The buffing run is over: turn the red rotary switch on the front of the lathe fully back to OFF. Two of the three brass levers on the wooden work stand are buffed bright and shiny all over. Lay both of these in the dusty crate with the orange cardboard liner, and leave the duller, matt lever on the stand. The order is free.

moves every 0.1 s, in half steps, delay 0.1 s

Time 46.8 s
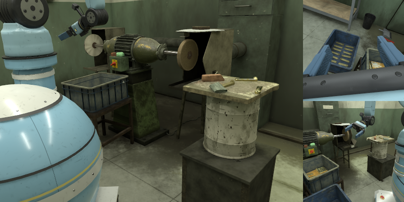C519 R388519587418533547535464587094e428389545

R500498500
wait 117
R509498511
R520500526
R536502543498504496500
R552504556497506493494
R571508563495512489500
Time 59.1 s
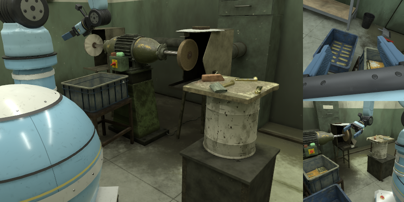C519 R394519593420535548536464586094e429390546

R587510565493518483490
R596510557491522480500
R601510544490526476497
R600510529489528474500
R597510517489530474497
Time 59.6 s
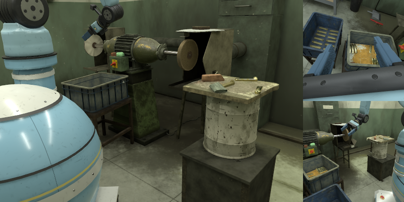C519 R418523608436551558545464582081e428389544

R595510507489530474500
R591508498489528474496
R587506491488526472500
R587506484486526473497
R586508478484526474500
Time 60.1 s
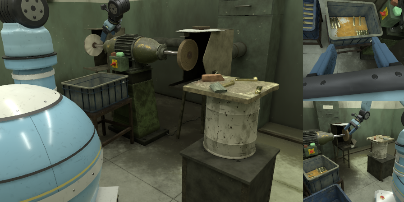C519 R442526609466569564555460573071e425385540

R587508475483528475497
R587506469480528478500
R589506464478528479496
R593508458479528481500
R594510451478528483495
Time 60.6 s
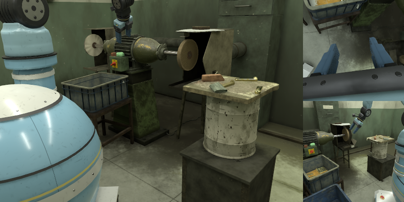C519 R463529603493582557564460566064e423383538

R600510444477530488500
R600510440482530493496
R601510435488530497500
R595508433493528499495
R593508432497528499500
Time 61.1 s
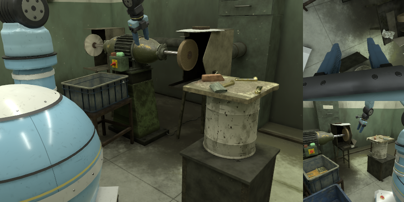C519 R492532587515590540578464552051e428386540

R592508430500528500500
R589510429501526502500
R587510430503526501500
R588508425503528501500
R588508425503526501500
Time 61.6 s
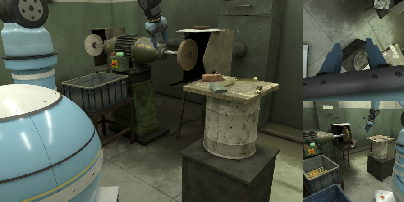C519 R514535570522590536588465533050e438390539

R586510426503526503500
R586510426503526503500
R586510426506526504500
R585508424506526504500
R584510427507526506500
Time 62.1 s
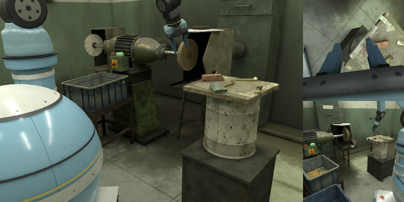C519 R539539549528590533594468507050e456400536

R585510429508524508500
R587510428508524509500
R585510429508524509500
R585512429509524511500
R583512430510524513500
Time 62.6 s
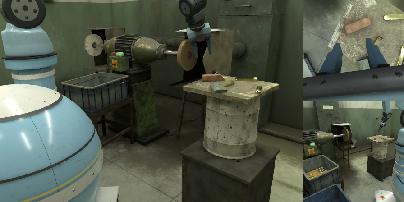C519 R560542532528590533596475486050e469409532

R583512430510524513500
R586512431510524513500
R586516431510522513500
R585516433510520513500
R585516433507518512500e561580459
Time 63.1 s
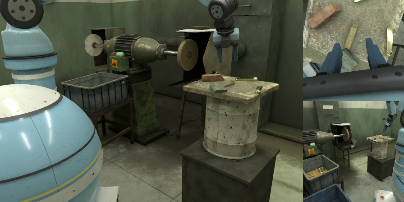C519 R585547511523590536592491462050e490430521

R584518438505514511500e557584456
R576520448503510507500e550578455
R566516456503506503500e540566457
R549514472
R534510483
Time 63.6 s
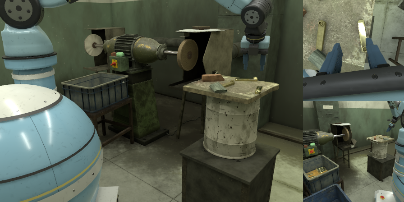C519 R605553498519591537588500453050e502449510

R517504495
hold
hold
hold
hold
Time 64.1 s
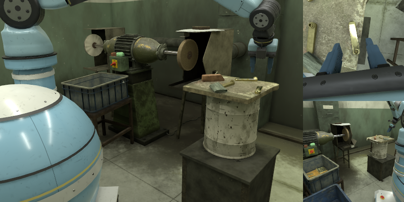C519 R608554496520591537588500453050e503451509

hold
R500494500
hold
hold
hold
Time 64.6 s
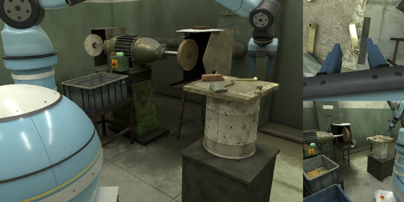C519 R608554496520591537588500453050e503451509

hold
hold
hold
hold
hold
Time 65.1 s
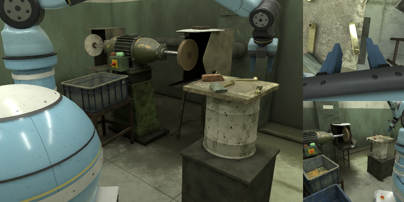C519 R608554496520591537588500453050e503451509

hold
hold
hold
hold
hold
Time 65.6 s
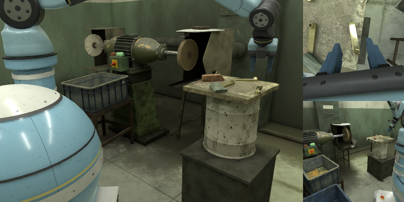C519 R608554496520591537588500453050e503451509

hold
hold
hold
hold
hold
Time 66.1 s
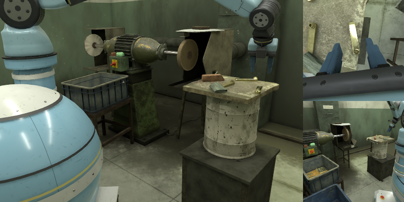C519 R608554496520591537588500453050e503451509

hold
hold
hold
R501508502
R502520504500500500496
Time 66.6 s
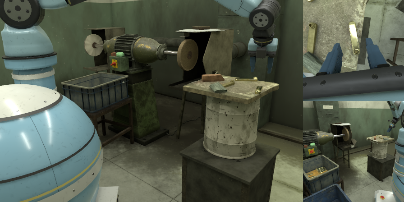C519 R608554496520591537588500453050e503451509

R504534509
R505542511500502500489
R506552515
R508554514
R507546512
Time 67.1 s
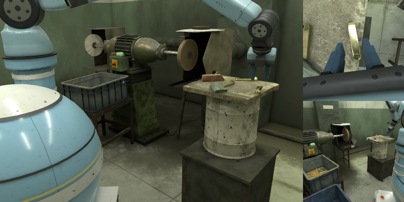C519 R609564499520591537588500452039e505458509

R504534509
R502522506
R502518504500500500503
R501508502
R501500502
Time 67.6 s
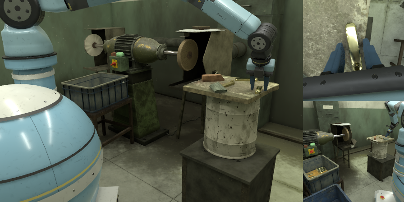C519 R610574501520591537588500452039e507465509

R501498502500500500496
R500498500500500500460
R500498500500500500460
R500498500500500500461
hold
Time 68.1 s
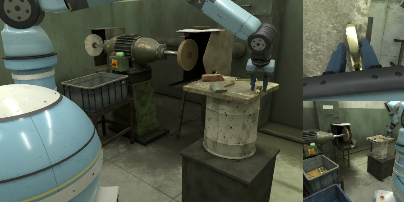C519 R610574501520591537588500452029e507465509

hold
hold
hold
hold
hold
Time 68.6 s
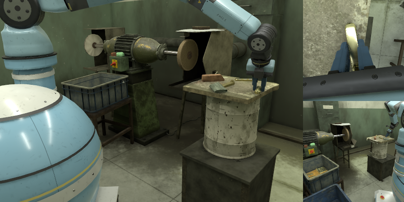C519 R610574501520591537588500452021e507465509

R500484500
R500466500
R497444503e488464514
R487430510e482448523
R468422522499498498500
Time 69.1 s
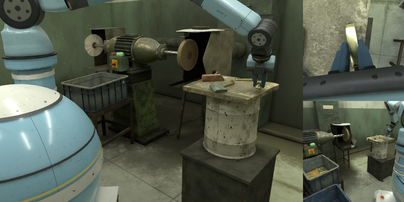C519 R610568502520591537588500452021e506461510

R450418535498498496500
R434428548498496494500
R422440555497494493500
R417450560494490492500
R414456563493490490500e432414553
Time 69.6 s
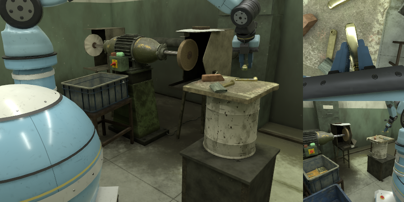C519 R596550512523590536589495455021e494437521

R414464563493490490500e430422550
R412468564493488490500e430428541
R412472564494488492500
R410476565494490492500
R409480563493488494500
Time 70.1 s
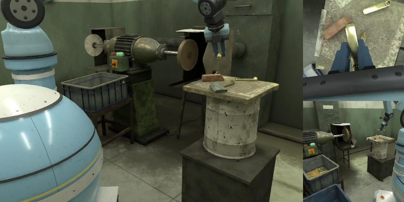C519 R573542529529589534592484464021e475416533

R408482565493488494500
R408488565496488495500
R408490565497488497500
R408492565497488499500
R407494568498486501500
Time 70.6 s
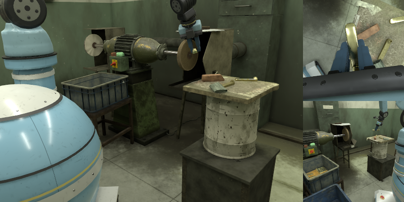C519 R546538548530590533594477476021e455401539

R408496565498486501500
R407498566499486503500
R407498566502486504500
R407502566502486504500e453482518
R407502566501486502500
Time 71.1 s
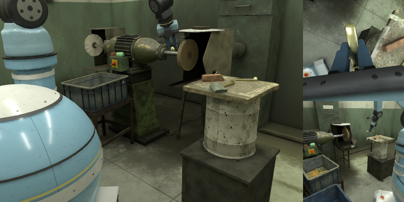C519 R521539566524590536597478489021e442394542

R407504566499486503500
R408502564500486504500
R407504566502486506500
R407506566502486504500
R407506566502486504500
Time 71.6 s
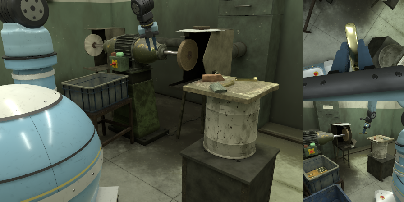C519 R498541582518591538598481500021e433392546

R405506567502484506500
R406506564501484508500
R406506564502484510500
R405506567502484510500
R404508565500484511500
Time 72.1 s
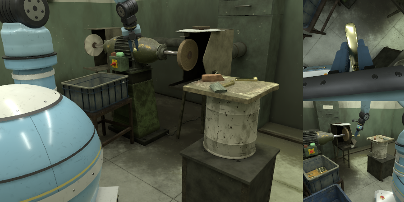C519 R470544601506591542598487515021e423391552

R404508565501484513500
R406506564501484513500
R406504564499484509500
R406504564499486507500
R406504564499486507500
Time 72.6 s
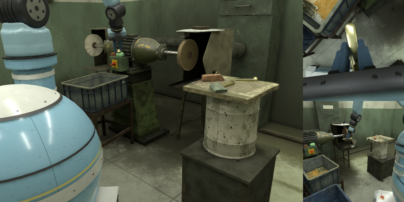C519 R447547617492591541596496528021e417394558

R408504564501486506500
R406502564500486504500
R408502564501486502500
R408502564500488500500
R409502563500490500500
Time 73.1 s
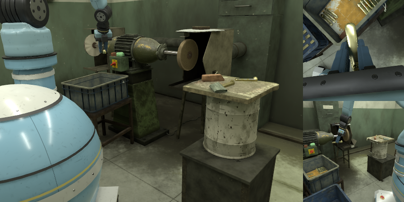C519 R422549635483591539592500540021e407397566

R409500563500492500500
R422500555502494499500
R434500548
R454496535
R468496522
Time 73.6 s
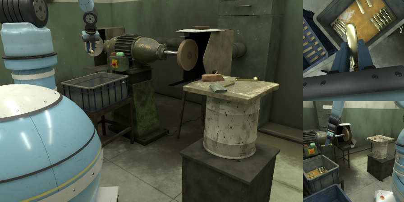C519 R399551651481591537589500546021e392403574

R484496509
hold
hold
R502494499
hold
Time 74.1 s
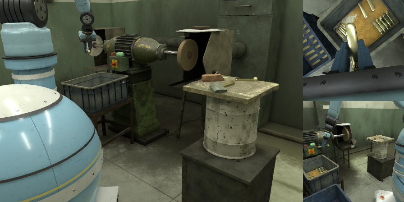C519 R396551653481591538589500546021e391403574

hold
hold
hold
hold
hold
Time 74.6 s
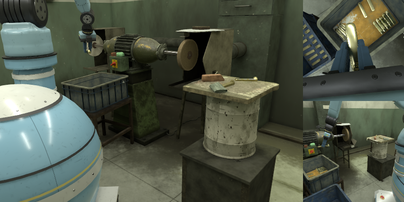C519 R396551653481591538589500546021e391403574

hold
hold
hold
hold
hold
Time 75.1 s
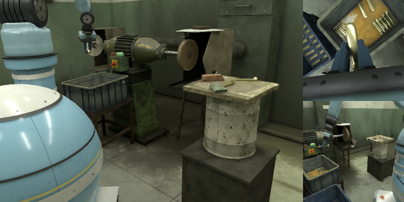C519 R396551653481591538589500546021e391403574

hold
hold
hold
hold
hold
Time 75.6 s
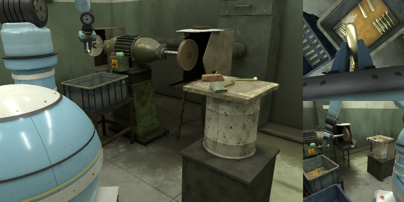C519 R396551653481591538589500546021e391403574

hold
hold
hold
hold
hold
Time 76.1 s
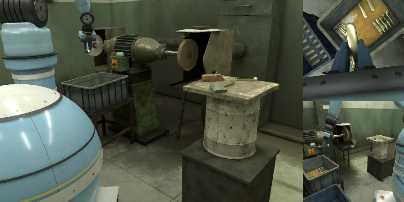C519 R396551653481591538589500546021e391403574

hold
hold
hold
R497510503
R492528508
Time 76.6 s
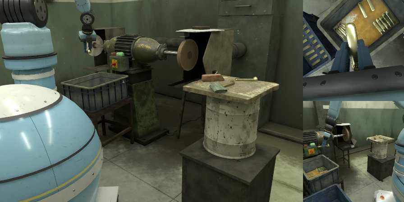C519 R396551653481591538589500546021e391403574

R489550516
R487564521
R484584524e519568555
R481592528
R480600528
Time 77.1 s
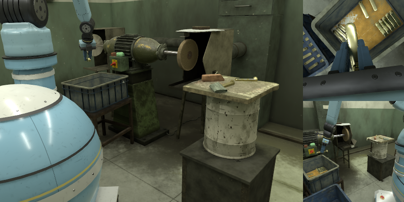C519 R393566658481591538589500546021e395415584

R484600529
R482600529
R482600529
R483602527
R483602527
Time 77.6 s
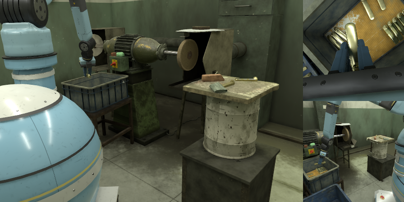C519 R387598667481591537589500546021e393445601

R485600526
R485600526
R486598523
R490594522
R493576518
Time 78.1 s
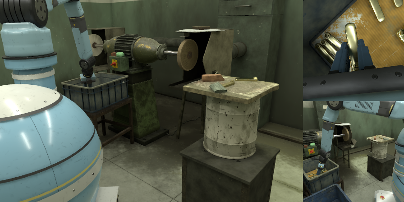C519 R383626673481591537589500546021e389473609

R495558513
R495538509
R498526505
R499516503
R500514500500500500515
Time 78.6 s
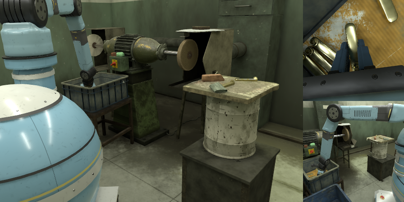C519 R382640676481591538589500546021e389485610

R500504500500500500511
hold
hold
hold
hold
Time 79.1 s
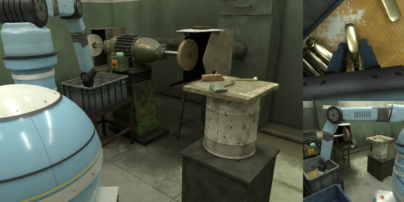C519 R382642676481591538589500546032e390486610

hold
R501482497
R502464495
R503440492
R507424486500500500505
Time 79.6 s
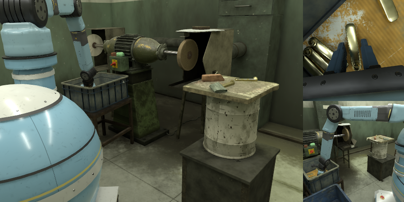C519 R382637676481591538589500546032e389480610

R511406480
R513396475500500500503
R520392472
R530394470
R544402466498506501500
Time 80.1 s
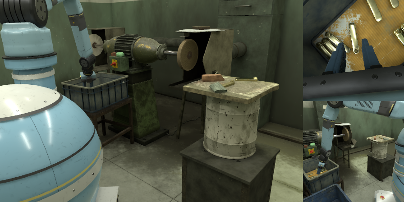C519 R386612670481590538589499546035e391453604

R556408463499510503504
R567418458499516503500
R577426456499520503505
R581434456499524503500
R587438454499528503500
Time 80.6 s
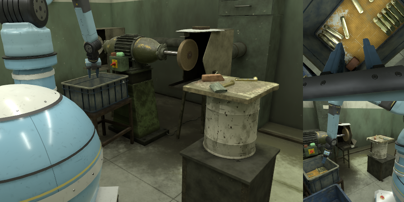C519 R401592661484590540594501535040e398436597

R587442454500532500500
R591444454502532499503
R591448452501530497500
R596452450500532496500
R596456450499532494500
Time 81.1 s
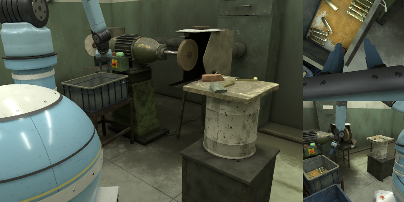C519 R428576647497590544600501505043e404420587

R598458449499532494503
R597460447499532494500
R597462447498532494500
R596464446498532496500
R600468444498532496503
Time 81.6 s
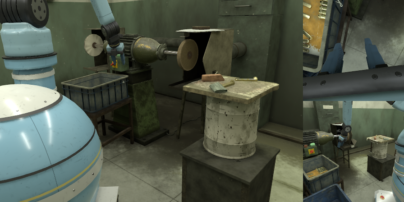C519 R451567635512590542598496479046e408413581

R596470444499532498500
R597472443500532500500
R597472443501530502500
R597474443503530503500
R597476441503530503500
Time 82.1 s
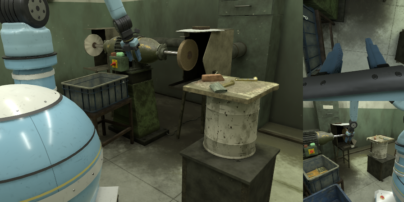C519 R480560619525590536586496449049e424407570

R595476442503530503504
R597476441503530503500
R597480443504530505500
R597484443504530505497
R598484440505530502500
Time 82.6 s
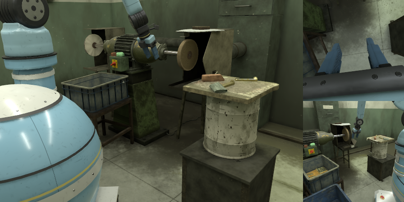C519 R503555605531590531571501429053e440405559

R597486441503528501500
R597488441500530500500
R600488440499532498500
R597488443498532496500
R599490438497532497500e547516462
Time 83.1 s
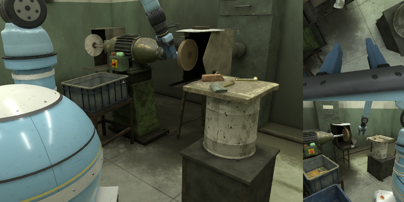C519 R532552588539590522545502411050e461407540

R598490438497530497500e546520461
R598490438497532499500e548522460
R596492439496532500500e547526462
R598492438496532500500e548530464
R597492441498532501500e546534465
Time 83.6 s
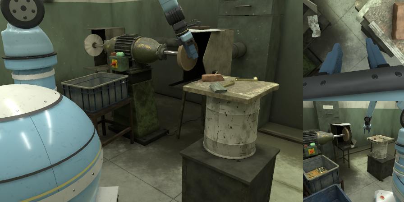C519 R556551574544590508520499402050e472411531

R597494441500530500500
R597496441501530502500
R597496441501530502500
R597496441503526501500
R596500444502522499500
